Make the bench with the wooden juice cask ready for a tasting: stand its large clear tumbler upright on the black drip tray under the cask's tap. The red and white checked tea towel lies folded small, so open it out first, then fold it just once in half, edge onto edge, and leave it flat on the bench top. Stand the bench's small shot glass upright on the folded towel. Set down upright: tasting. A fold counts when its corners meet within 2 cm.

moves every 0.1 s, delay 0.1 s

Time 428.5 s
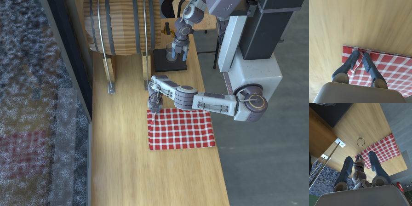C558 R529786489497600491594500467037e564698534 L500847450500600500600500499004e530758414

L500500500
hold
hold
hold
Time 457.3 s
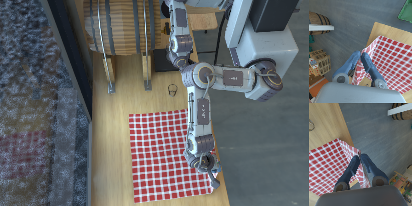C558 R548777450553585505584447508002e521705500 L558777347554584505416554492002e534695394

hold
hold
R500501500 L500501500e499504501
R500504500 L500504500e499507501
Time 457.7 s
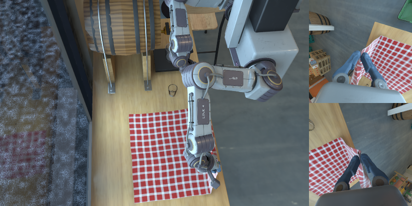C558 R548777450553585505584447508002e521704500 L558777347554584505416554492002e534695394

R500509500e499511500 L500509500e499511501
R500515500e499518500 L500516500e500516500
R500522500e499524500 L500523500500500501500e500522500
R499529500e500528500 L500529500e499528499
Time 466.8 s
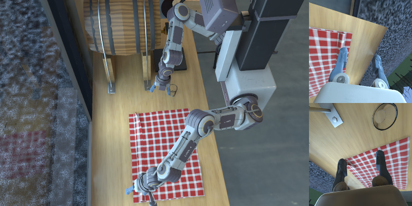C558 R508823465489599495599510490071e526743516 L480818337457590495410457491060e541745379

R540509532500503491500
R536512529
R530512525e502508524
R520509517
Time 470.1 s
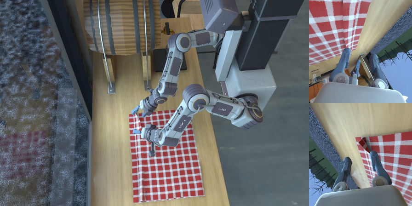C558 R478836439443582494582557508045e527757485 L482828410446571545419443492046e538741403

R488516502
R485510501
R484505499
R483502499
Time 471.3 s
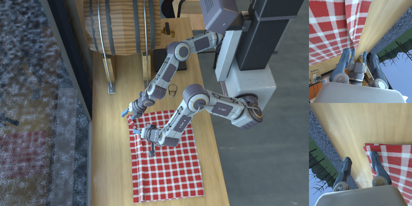C558 R464842439443582494581558508045e527766482 L482828410445571545419443492046e538741403

hold
hold
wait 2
R500502500
R500504500
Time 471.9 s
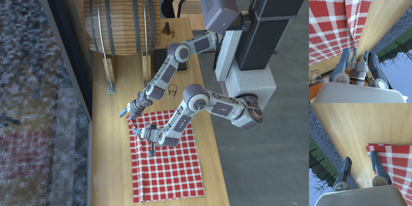C558 R463842439442582494581558508045e527767481 L482828410446571545419443492046e538741403

R500503500
R500501500
hold
R500500500
hold
R500501500
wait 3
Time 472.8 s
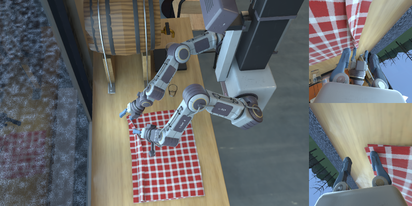C558 R463843439442581494581558508045e527768481 L482828410446571545418443492046e538741403

L498511506
R500501500 L496522512
L494531517
L492533517
R500501500 L489529513
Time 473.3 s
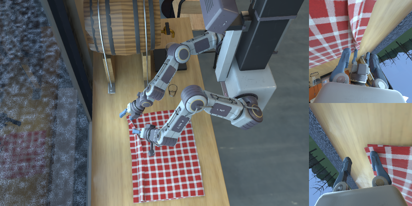C558 R463843439442581494581558508045e527768481 L481833413446571545418443492046e536744404

L486523507
L482514503
R500501500 L480507499
L479502497
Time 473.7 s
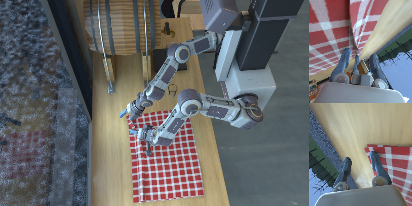C558 R463843439442581494581558508045e527768481 L477841416446571545418443492046e533752404

L479499494
L481498491
R500501500 L482498488
L485499485
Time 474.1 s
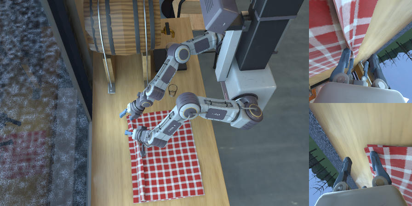C558 R463843439442582494581558508045e527768481 L470841414446571545418443492046e532755402

L489501482
L493501477
L497501475
L500501472
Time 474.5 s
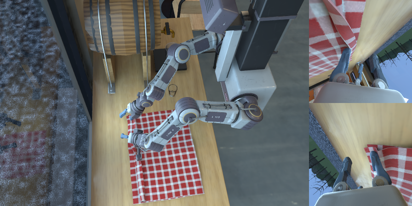C558 R463843439442582494581558508045e527768481 L466841409446571545418443492046e531757398

L501500472
L503501471
L503500471
L503501471
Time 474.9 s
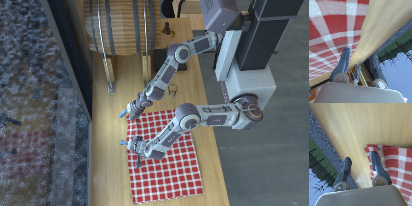C558 R463843439442582494581558508045e527768481 L466841401445571545419443492046e532759393

L503500471
L503500471
L503500471
L503501471
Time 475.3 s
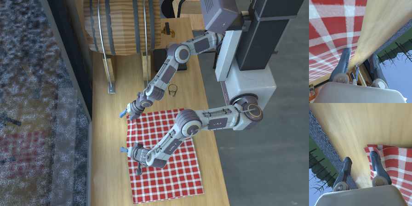C558 R463843439443582494581558508045e527768481 L467841392446571545419443492046e532761387

L503500472
L503500471
L503500472
L503501472
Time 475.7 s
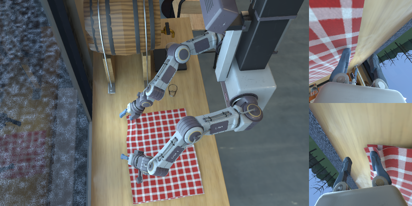C558 R463843439442582494581558508045e527768481 L468841383446571545418443492046e534763381

L502500474
L502500481
hold
hold
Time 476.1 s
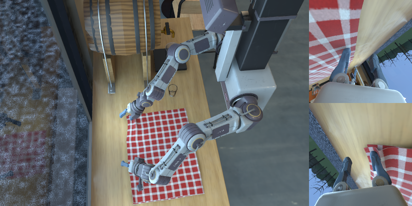C558 R463843439442582494581558508045e527768481 L469841375446571545418443492046e536766375

hold
L500500499
hold
hold
R500496500 L501489496
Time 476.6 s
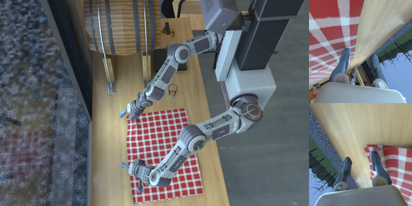C558 R463843439442582494581558508045e527768481 L469841374446571545419443492046e536767374

R501489501 L502479490
R504482502 L503470482498499499500
R506477503501500500500 L505468475496497497504
R509477505 L508470467490494495500
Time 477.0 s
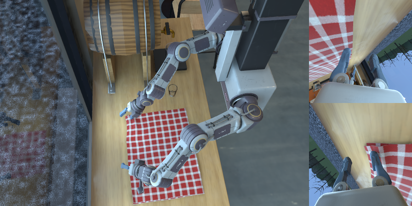C558 R463840439442582494581558508045e527766481 L470835370446572544418443492046e537764373

R510478505 L513473458485491493508
R508484504 L515475451481489491500
L517476447480488490504
R502496501 L518476445479487490500
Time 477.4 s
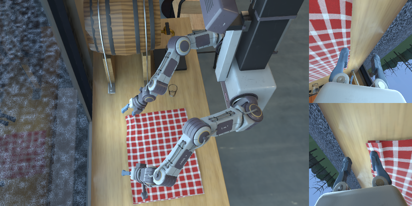C558 R466833440442582494581558508045e527759484 L473827358448581528415448492056e539754375

L518477446479487490500
L516480452481489491500
L513484462485491492500
L508490475490494495500
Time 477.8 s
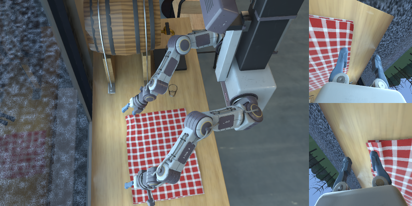C558 R466833441443582494581558508045e527758484 L479820342454589504411455491058e540747379

L504495487495497497503
hold
hold
hold
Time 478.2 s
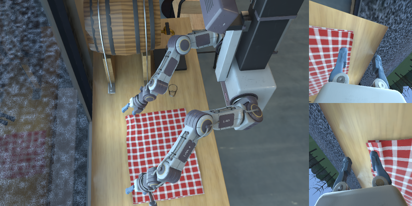C558 R466833441443582495581558508045e527758484 L480818337458590497410457491061e540746380

hold
hold
L500500500
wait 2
R512497508500500495503
R525493516500501489509
R542488527500501483500
R553485534499502478515e496468545
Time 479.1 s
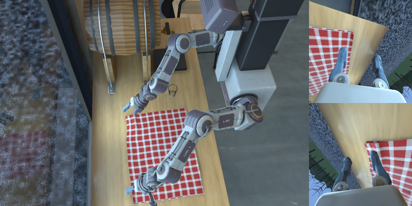C558 R469832442446584495583555508045e527756487 L480818337458591497410458491061e540746379

R561482539499502475500e498468552
R564481541499502473508e500472554
R566481542500501472500e503476553
R566483542500501472506e505482552
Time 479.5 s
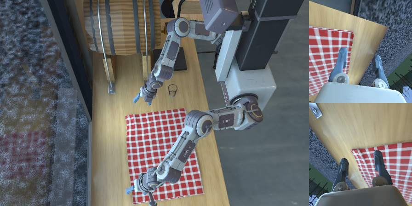C558 R486827453466594495594534506064e526746501 L480818337458591497410458491061e540746379

R564488541500501474500e505488550
R562493539500501478500e506494547
R557500536500501484500
R552507534
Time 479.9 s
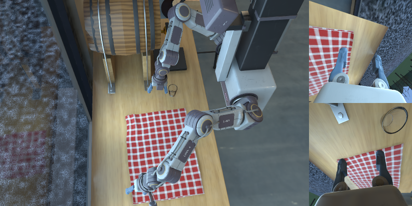C558 R505823466492600494600508505070e527741517 L480818337458591497410458491061e540746379

R545511530
R538513525
R526510517
hold
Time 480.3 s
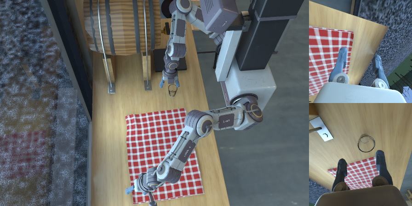C558 R520826476500600494600501504070e529741528 L480818337458591497410458491061e540746379

hold
hold
hold
hold
